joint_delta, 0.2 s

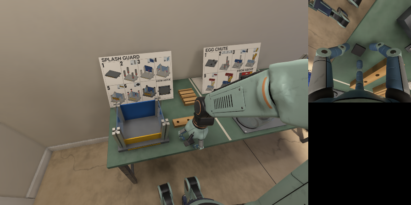R joints 7 -5 139 3 34 -18, 266 -36 25, 0 0 -100, 99 15 0, 55, tips 0 -35 146, 30 18 146, -31 18 147. Torso joints 145. Base. Head -12 48. Camera 61 194 574, 65 -14 -74, -21 -98 0

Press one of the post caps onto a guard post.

R500511505501483499499t500500500i500500500m500500500 E501500
